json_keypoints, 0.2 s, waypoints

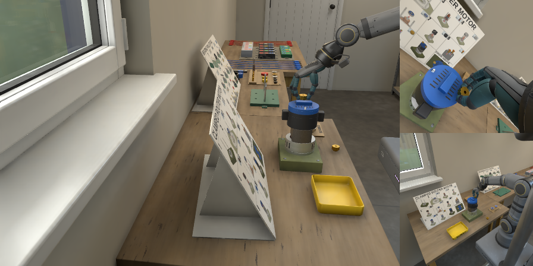R 444 -36 204, 0 -1 -100, 100 -5 0, 17, tips 14 25 104, 18 55 105, 4 55 105. Base. Camera 572 1120 575, 16 -90 -40, -99 -17 -1
{"arm": {"points": [444.5, -35.2, 323.9, 425.4, -34.9, 204.0, 462.5, -36.8, 203.8], "thumb": [13.8, 25.3, 103.8], "index": [18.4, 54.8, 105.3], "middle": [3.7, 55.3, 105.4]}, "base": [0.0, 0.0, 0.000]}

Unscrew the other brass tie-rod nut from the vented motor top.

{"arm": {"points": [444.2, -36.3, 324.7, 434.2, -41.1, 204.7, 454.5, -31.4, 204.7], "thumb": [13.8, 42.9, 97.3], "index": [17.4, 40.7, 100.3], "middle": [4.1, 47.1, 102.2]}, "base": [0.0, -0.1, -0.001]}
